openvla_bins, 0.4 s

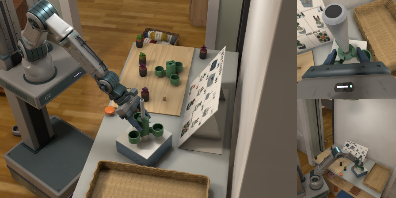R -21 96 1685, 61 73 30, -44 63 -64, 64. Camera 1399, -3 -72 -69

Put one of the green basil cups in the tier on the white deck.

119 118 124 128 128 128 149
